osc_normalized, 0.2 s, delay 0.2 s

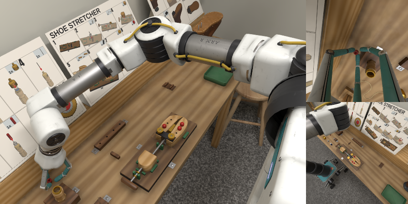R 619 56 53, 27 9 -96, -96 15 -25, 17, tips 0 -14 200, 15 9 201, -10 9 200. Base. Camera 105 273 835, 36 -63 -69, -87 -50 0

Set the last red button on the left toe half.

[-0.067, -0.076, 0.161, 0.051, 0.000, -0.083, 0.97, 0.000, 0.007, -0.006, 0.000, 0.000, 0.000, 0.000, 0.000, 0.000, 0.000, 0.000, 0.000]
